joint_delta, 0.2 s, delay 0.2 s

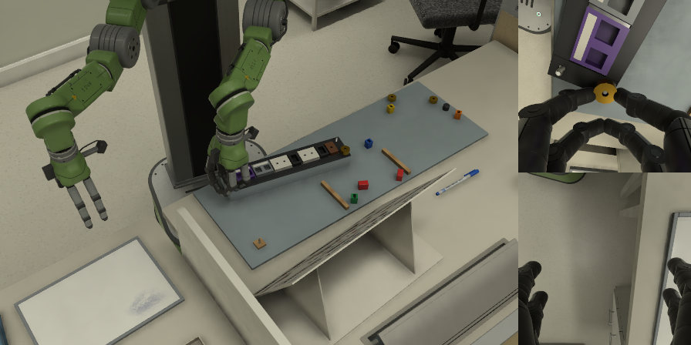R joints 35 -24 81 48 131 133 81, 407 -429 91, 0 0 -100, 97 25 0, 126, tips 18 -74 147, 18 74 147, -18 74 147, -18 -74 147. L joints -35 -3 68 32 40 -111 -86, 478 -106 65, 5 -13 -99, 92 39 0, 15, tips 19 15 144, 18 -16 145, -18 -5 143, -18 5 143. Torso joints 678. Base. Camera 1370 -360 1129, -63 24 -74, 37 93 -2

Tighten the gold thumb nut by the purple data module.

Ri500500500m500500500r500500500 L503500498502507495474485t500473485i500541474m500536473r500464473 B500500500
